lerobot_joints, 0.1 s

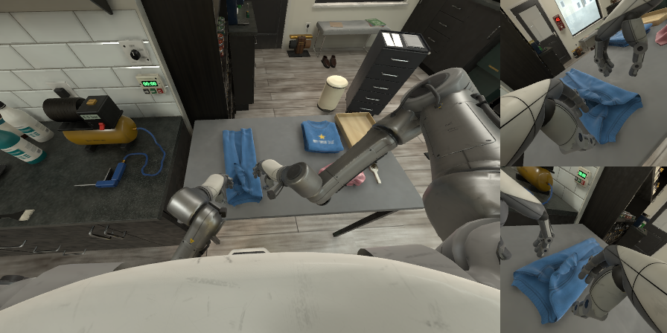R joints 75 48 -127 133 -13 -62 126, 431 -65 88, 3 17 -98, 91 41 10, 43, tips 14 21 134, 25 80 136, 7 80 136, -12 81 131. L joints -11 12 -42 137 -10 -79 27, 392 73 75, 6 -17 -98, -96 25 -10, 43, tips 14 -21 134, 25 -80 135, 7 -80 135, -11 -81 131. Torso joints 816. Base. Camera 123 -6 681, 54 -3 -84, -5 -100 0
{"right_j1.pos": 75.0, "right_j2.pos": 48.3, "right_j3.pos": -127.3, "right_j4.pos": 133.4, "right_j5.pos": -12.5, "right_j6.pos": -61.9, "right_j7.pos": 125.8, "right_grip.pos": 42, "right_thumb_x.pos": 13.7, "right_thumb_y.pos": 20.9, "right_thumb_z.pos": 134.4, "right_index_x.pos": 25.1, "right_index_y.pos": 80.0, "right_index_z.pos": 135.6, "right_middle_x.pos": 6.6, "right_middle_y.pos": 80.4, "right_middle_z.pos": 135.7, "right_ring_x.pos": -11.6, "right_ring_y.pos": 81.0, "right_ring_z.pos": 131.1, "left_j1.pos": -11.2, "left_j2.pos": 11.5, "left_j3.pos": -42.2, "left_j4.pos": 137.1, "left_j5.pos": -9.8, "left_j6.pos": -79.1, "left_j7.pos": 26.7, "left_grip.pos": 41, "left_thumb_x.pos": 13.7, "left_thumb_y.pos": -21.3, "left_thumb_z.pos": 134.3, "left_index_x.pos": 25.0, "left_index_y.pos": -80.3, "left_index_z.pos": 135.3, "left_middle_x.pos": 6.6, "left_middle_y.pos": -80.1, "left_middle_z.pos": 135.4, "left_ring_x.pos": -11.4, "left_ring_y.pos": -80.7, "left_ring_z.pos": 131.4, "t1.pos": 815.7, "forward.pos": 0.0, "left.pos": 0.0, "turn_left.pos": 0.0}

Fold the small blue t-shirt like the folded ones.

{"right_j1.pos": 68.7, "right_j2.pos": 43.9, "right_j3.pos": -127.1, "right_j4.pos": 134.0, "right_j5.pos": -14.9, "right_j6.pos": -73.3, "right_j7.pos": 128.9, "right_grip.pos": 41, "right_thumb_x.pos": 13.3, "right_thumb_y.pos": 20.8, "right_thumb_z.pos": 134.4, "right_index_x.pos": 25.1, "right_index_y.pos": 80.0, "right_index_z.pos": 135.6, "right_middle_x.pos": 6.6, "right_middle_y.pos": 80.4, "right_middle_z.pos": 135.7, "right_ring_x.pos": -11.6, "right_ring_y.pos": 81.0, "right_ring_z.pos": 131.0, "left_j1.pos": -12.5, "left_j2.pos": 11.6, "left_j3.pos": -45.8, "left_j4.pos": 134.0, "left_j5.pos": -17.1, "left_j6.pos": -75.5, "left_j7.pos": 33.8, "left_grip.pos": 41, "left_thumb_x.pos": 13.4, "left_thumb_y.pos": -21.2, "left_thumb_z.pos": 134.3, "left_index_x.pos": 25.0, "left_index_y.pos": -80.3, "left_index_z.pos": 135.3, "left_middle_x.pos": 6.6, "left_middle_y.pos": -80.1, "left_middle_z.pos": 135.4, "left_ring_x.pos": -11.4, "left_ring_y.pos": -80.3, "left_ring_z.pos": 131.3, "t1.pos": 815.2, "forward.pos": -0.3, "left.pos": 0.0, "turn_left.pos": 0.0}
